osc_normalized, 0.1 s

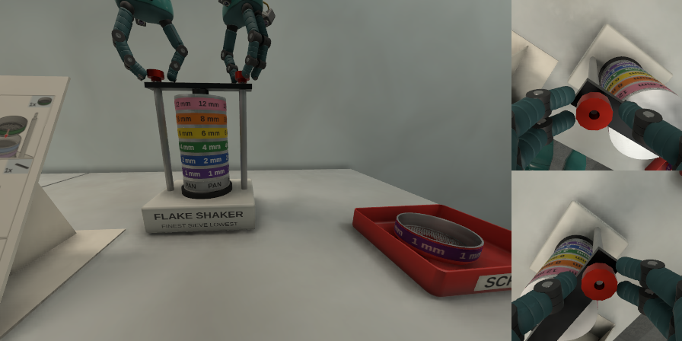R 567 -105 305, 0 0 -100, -89 -46 0, 32, tips 0 -25 146, 12 24 146, -12 24 147. L 601 58 303, 1 -3 -100, 34 -94 3, 36, tips 0 27 145, 12 -26 146, -12 -26 146. Base. Head -16 14. Camera 190 -26 199, 93 -27 -25, -28 -96 0

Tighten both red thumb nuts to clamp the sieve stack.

[0.000, 0.000, 0.000, 0.000, 0.000, 0.000, 0.51, 0.000, 0.008, 0.000, 0.000, -0.007, 0.004, 0.000, -0.015, 0.000, 0.000, 0.000, 0.000, 0.000, 0.000, -0.007, 0.45, 0.000, -0.011, 0.000, 0.000, 0.014, 0.000, 0.000, 0.014, 0.000, 0.000, 0.000, 0.000, 0.000, 0.000]
